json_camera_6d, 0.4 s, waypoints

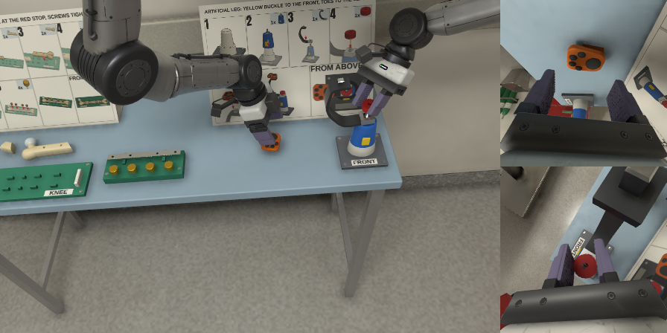R 252 -132 926, -42 83 38, -66 -56 50, 31. L 49 -95 1035, 41 62 67, 25 -78 57, 75. Camera 1637, -8 -60 -79
{"right": {"position": [0.252, -0.132, 0.926], "rotation": [-0.625, 0.047, -0.779, -0.661, -0.563, 0.496], "gripper": 0.031}, "left": {"position": [0.049, -0.095, 1.035], "rotation": [-0.877, 0.068, 0.475, 0.250, -0.780, 0.573], "gripper": 0.075}}

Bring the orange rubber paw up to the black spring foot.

{"right": {"position": [0.252, -0.127, 0.935], "rotation": [-0.626, 0.048, -0.778, -0.661, -0.563, 0.497], "gripper": 0.000}, "left": {"position": [0.050, -0.072, 1.067], "rotation": [-0.878, 0.065, 0.473, 0.250, -0.782, 0.571], "gripper": 0.075}}
